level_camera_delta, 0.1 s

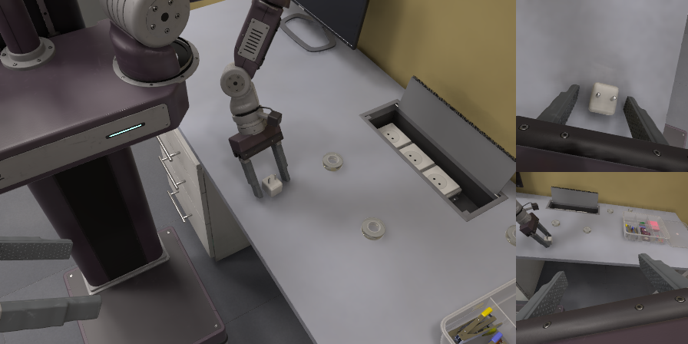R -213 486 243, 77 55 32, 56 -32 -77, 110. L 35 850 663, 30 87 -40, -80 0 -60, 70. Camera 1620, 0 77 64, 100 0 0

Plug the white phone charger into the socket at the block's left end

R500500500 L500500500500500500460
